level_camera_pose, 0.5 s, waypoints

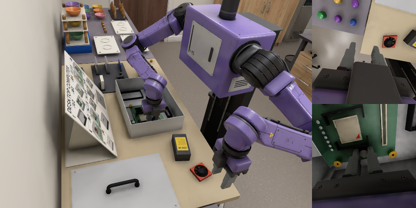R 39 713 756, 1 100 0, 95 -1 31, 19. L 238 570 391, 0 100 0, -33 0 94, 40. Base. Camera 740, 5 62 78, 100 -8 0
R510678439501600500595499531019 L560643348500600500467500594040 B500500500

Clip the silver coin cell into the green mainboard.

R510679439501600500595499531018 L559643348500600500467500594040
